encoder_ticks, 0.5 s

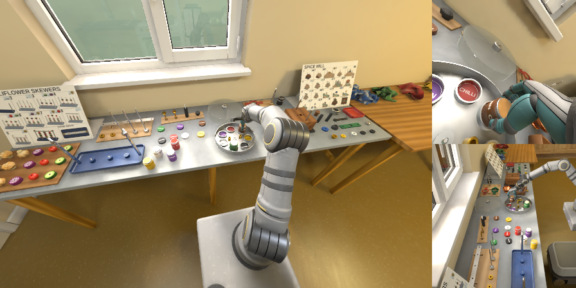R joints 29 39 20 84 -35 24 31, 618 -144 52, 0 0 -100, 94 -34 0, 37, tips 13 14 104, 19 64 105, 3 63 105. Torso joints 447. Base. Camera 16 142 636, 64 -13 -75, -20 -98 0
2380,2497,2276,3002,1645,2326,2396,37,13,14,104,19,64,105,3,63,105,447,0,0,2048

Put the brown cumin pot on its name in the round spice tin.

2376,2500,2273,2995,1646,2335,2399,43,13,10,104,19,68,105,3,67,105,447,0,0,2048
